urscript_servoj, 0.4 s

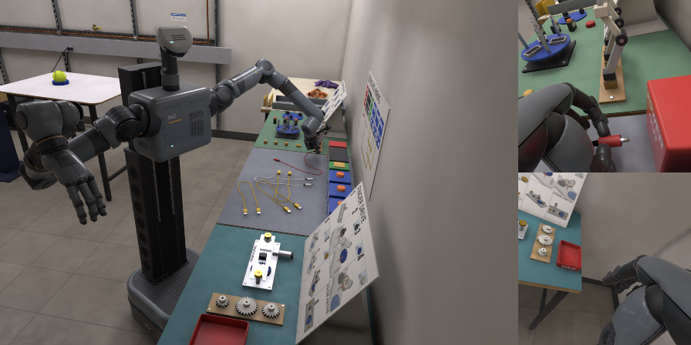R joints -19 64 60 123 83 -99 7, 370 -525 316, 0 0 -100, 100 0 0, 96, tips 17 -13 122, 29 106 123, 6 107 125, -18 107 121. L joints 39 111 -82 88 -107 60 -30, 322 705 32, 30 22 -93, 75 -65 9, 0, tips 17 -34 107, 25 -55 108, 6 -45 63, -14 -43 56. Torso joints 618. Base. Camera 1128 -827 789, -54 70 -46, 78 63 4
servoj([-0.3296, 1.1129, 1.0449, 2.1521, 1.4434, -1.7277, 0.1204]) # right
rq_move(0) # right
set_thumb([0.017, -0.013, 0.122]) # right
set_index([0.029, 0.106, 0.123]) # right
set_middle([0.006, 0.107, 0.125]) # right
set_ring([-0.018, 0.107, 0.121]) # right
servoj([0.6873, 1.9400, -1.4318, 1.5277, -1.8597, 1.0408, -0.5160]) # left
rq_move(255) # left
set_thumb([0.017, -0.034, 0.107]) # left
set_index([0.025, -0.055, 0.108]) # left
set_middle([0.006, -0.045, 0.063]) # left
set_ring([-0.014, -0.043, 0.056]) # left
set_torso([0.618])
set_base([0.000, 0.000, 0.0000])

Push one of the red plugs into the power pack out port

servoj([0.6908, 1.9182, -1.4253, 1.4950, -1.8575, 1.0463, -0.5268]) # left
rq_move(254) # left
set_thumb([0.020, -0.041, 0.104]) # left
set_index([0.025, -0.049, 0.105]) # left
set_ring([-0.013, -0.043, 0.056]) # left
set_base([0.000, 0.000, 0.0002])
